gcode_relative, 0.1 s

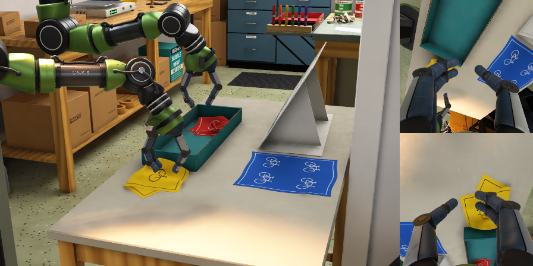R 496 48 82, -2 -1 -100, -100 -1 2, 31, tips 0 -25 145, 12 23 147, -12 24 147. L 505 280 185, -2 -1 -100, 91 42 -3, 30, tips 0 24 146, 12 -23 146, -12 -23 147. Base. Camera 1006 -1127 621, -32 89 -34, 94 33 -1

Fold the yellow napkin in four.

T1 G91 G1 X0.6 Y1.5 Z-0.9 A0.0 B0.0 C0.0 S31.6
T2 G91 G1 X0.4 Y0.2 Z0.5 A-0.1 B0.0 C-0.4 S30.2
